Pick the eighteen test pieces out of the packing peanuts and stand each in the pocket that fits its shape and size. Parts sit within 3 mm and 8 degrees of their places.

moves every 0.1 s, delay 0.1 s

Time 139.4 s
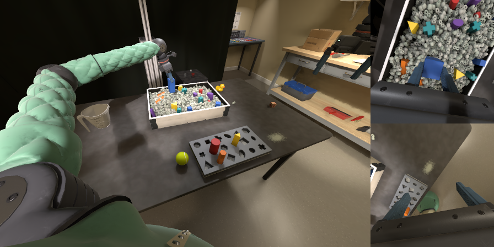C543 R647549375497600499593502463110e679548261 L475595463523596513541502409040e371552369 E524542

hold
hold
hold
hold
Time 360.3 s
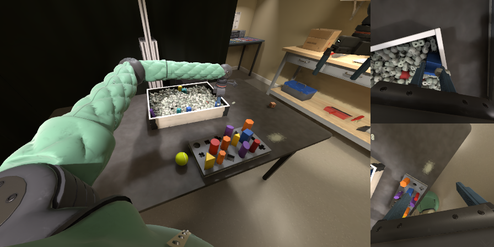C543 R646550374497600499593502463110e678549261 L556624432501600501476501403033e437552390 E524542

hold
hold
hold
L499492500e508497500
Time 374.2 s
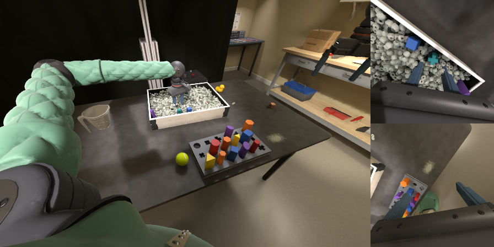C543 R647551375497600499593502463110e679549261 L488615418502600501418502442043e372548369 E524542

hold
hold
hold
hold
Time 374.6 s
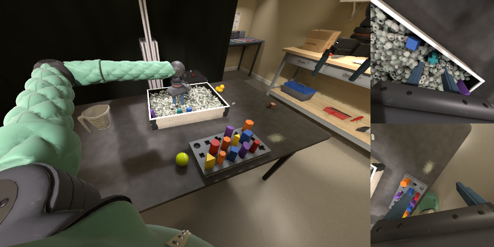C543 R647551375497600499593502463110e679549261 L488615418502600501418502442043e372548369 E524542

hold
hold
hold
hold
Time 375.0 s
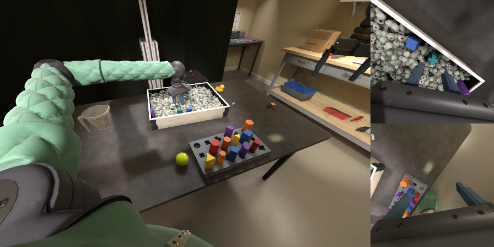C543 R647551375497600499593502463110e679549261 L488615418502600501418502442043e372548369 E524542

hold
hold
L501503498500500500497
L501508498500501500507
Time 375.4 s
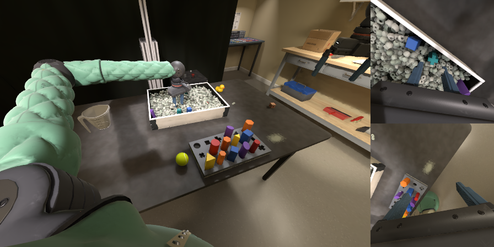C543 R647551375497600499593502463110e679549261 L488615418502600501418502442043e372548369 E524542

L501516498500502500500
L500520498
L500518498500501500500
L500512498
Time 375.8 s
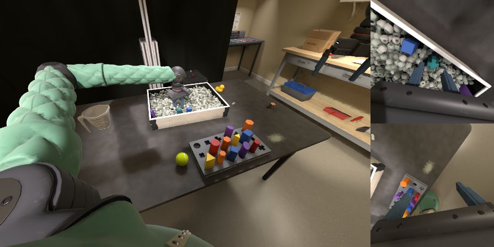C543 R647551375497600499593502463110e679549261 L488623417502600500417501444040e372550369 E524542

L500505498
hold
hold
L500498499500500500477
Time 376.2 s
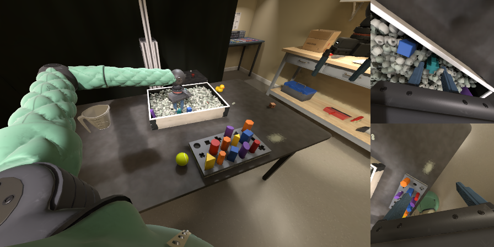C543 R647551375497600499593502463110e679549261 L488625417502600501417502444040e372552370 E524542

hold
hold
hold
hold
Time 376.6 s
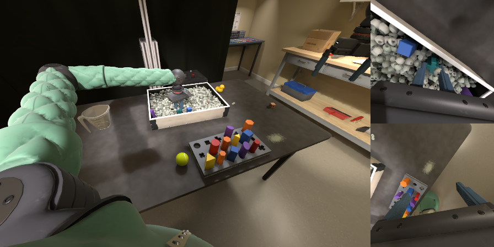C543 R647551375497600499593502463110e679549261 L488625417502600500417502444028e372552370 E524542

hold
hold
hold
hold
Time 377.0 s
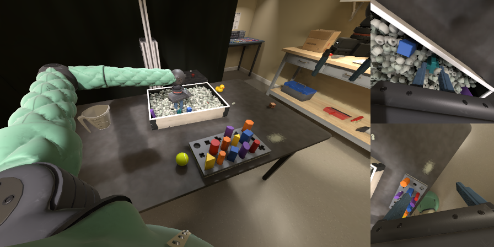C543 R647551375497600499593502463110e679549261 L488625417502600500417502444028e372552370 E524542

hold
hold
hold
hold
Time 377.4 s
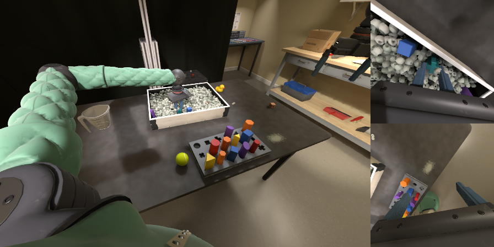C543 R647551375497600499593502463110e679549261 L488625417502600500417502444028e372552370 E524542

hold
hold
hold
hold
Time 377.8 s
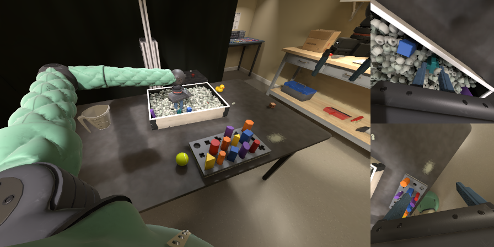C543 R647551375497600499593502463110e679549261 L488625417502600500417502444028e372552370 E524542

hold
hold
hold
hold
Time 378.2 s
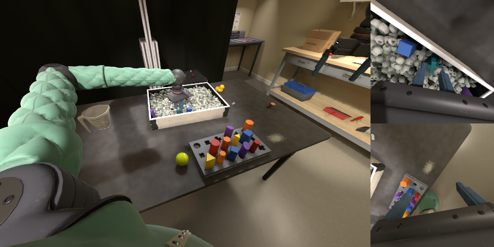C543 R647551375497600499593502463110e679549261 L488625417502600500417502444028e372552370 E524542

hold
hold
hold
hold
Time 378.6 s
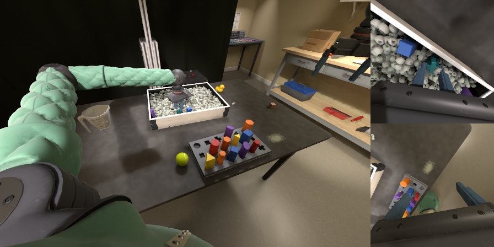C543 R647551375497600499593502463110e679549261 L488625417502600500417502444028e372552370 E524542

hold
L500497499
L500490499
L500481499e505493503
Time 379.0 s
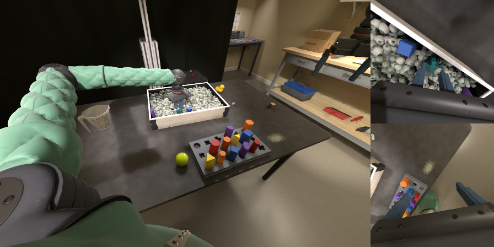C543 R647551375497600499593502463110e679549261 L488625417502600500417502444028e372552369 E524542

L500470499e506488503
L500462499
L500458498
L501454498
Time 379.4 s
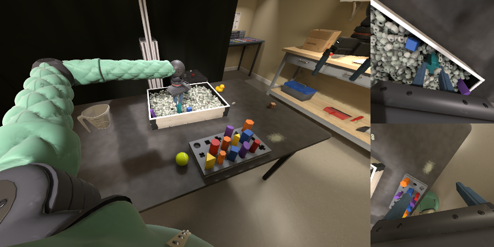C543 R647550375497600499593502463110e679549261 L488612417502600501417502444028e372547369 E524542

L502449497e507483503
L504447492500499501500
L511458476500496501500
L518475459500494500500
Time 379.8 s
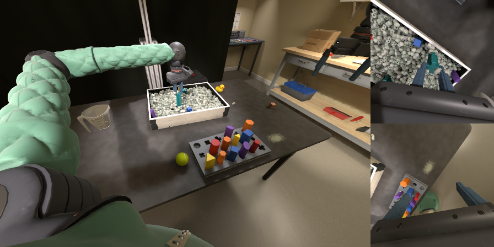C543 R647550375497600499593502463110e679549261 L489592415501600501418502443028e372540368 E524542

L522492449500491500500
L523503447500489500500e513496508
L522510447499488500500
L522512447499487500500
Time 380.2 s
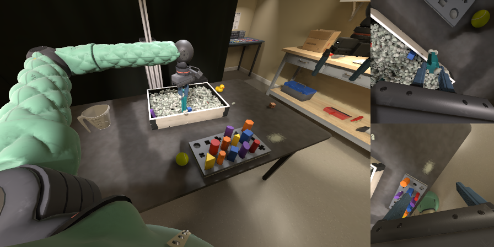C543 R647550375497600499593502463110e679549261 L498590395501600502426502433028e374538370 E524542

L522514447500487500500
L522514447500487499500e524502513
L523514446499488499500e526499514
L522513447499488500500
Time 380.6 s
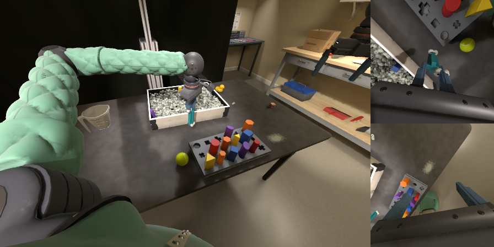C543 R647551375497600499593502463110e679550261 L507596373501600502440502420028e381538373 E524542

L522515446500489500500
L521517449500492500500
L519520452499495500500
L516521459499497500500e536507514
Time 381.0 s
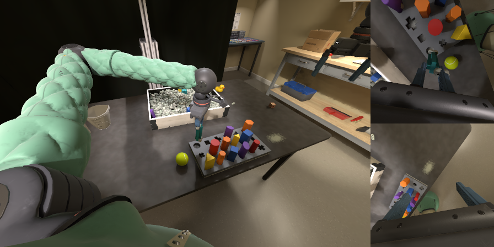C543 R647551375497600499593502463110e679549261 L516603351501600502452502412028e393537380 E524542

L511522472
L507522484500500499500
L502521493
L499518497
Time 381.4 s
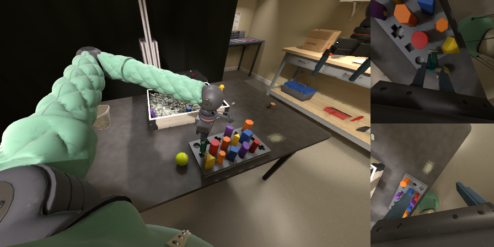C543 R647551375497600499593502463110e678549261 L520613341501600501453502412028e404540384 E524542

L498510499
hold
hold
hold
hold
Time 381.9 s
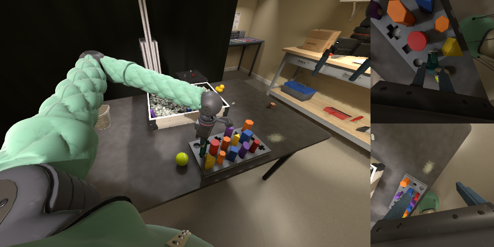C543 R647551375497600499593502463110e678549261 L520617341501600501453502412028e405544384 E524542

hold
L498499500
hold
hold
hold
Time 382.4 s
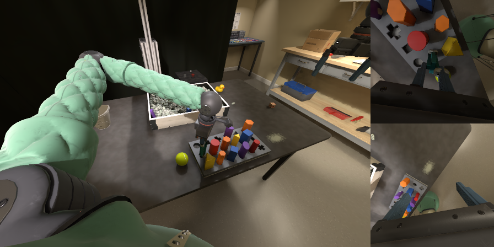C543 R647551375497600499593502463110e678549261 L520617341501600501453502412028e404544384 E524542

hold
hold
hold
hold
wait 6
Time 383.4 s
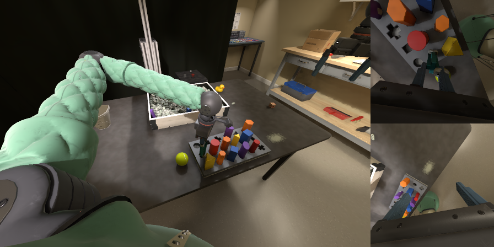C543 R647551375497600499593502463110e678549261 L520617341501600501453502412028e404544384 E524542

hold
hold
hold
hold
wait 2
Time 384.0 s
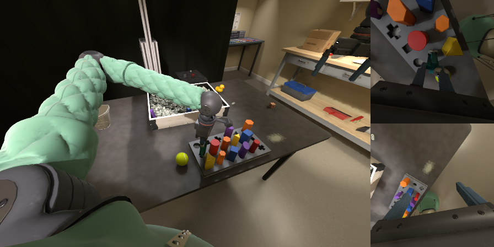C543 R647551375497600499593502463110e678549261 L520617341501600501453502412028e404544384 E524542

hold
hold
hold
hold
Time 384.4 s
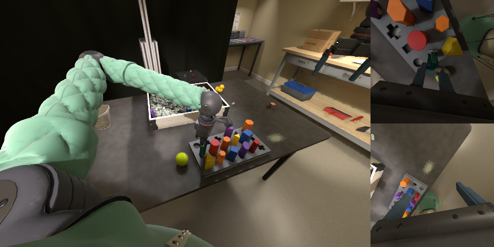C543 R647551375497600499593502463110e678549261 L520617341501600501453502412028e404544384 E524542

hold
hold
L499499500
L498501500
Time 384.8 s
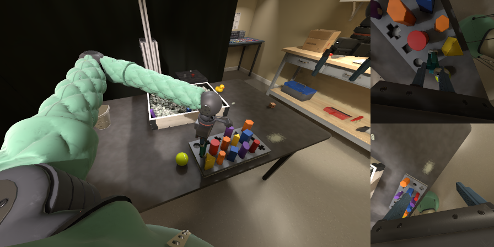C543 R647551375497600499593502463110e678549261 L520617341501600501453502412028e404544384 E524542

L498502499
L498503499500501500500
L499503499
L499504499
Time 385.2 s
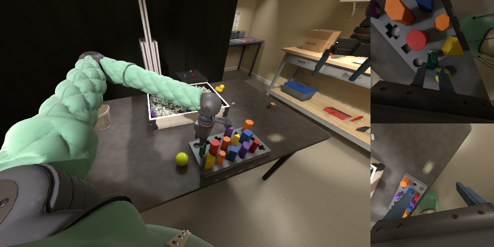C543 R647551375497600499593502463110e678549261 L519619341501600501452501412028e404545384 E524542

L499504499
L499504499
L499505499
L499504499
